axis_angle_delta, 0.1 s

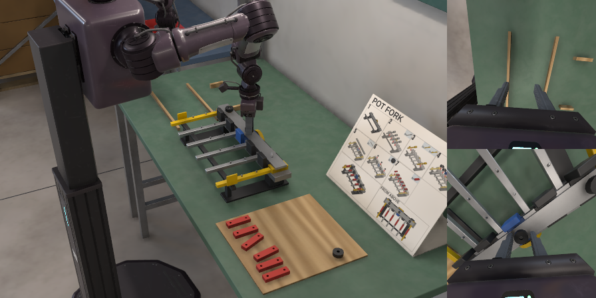R 461 -104 106, 0 -1 -100, 62 79 0, 36. L 395 370 149, 0 0 -100, 100 -9 0, 54. Base. Camera -396 -1476 1084, 40 73 -55, 87 -50 -3

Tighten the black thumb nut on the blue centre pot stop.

right position: 0.0 0.0 0.0; rotation: 0.28 -0.96 0.02 0.1; gripper: 0.0
left position: 0.0 0.0 0.0; rotation: 0.99 0.10 0.12 0.1
base: 0.0 0.0 0.0
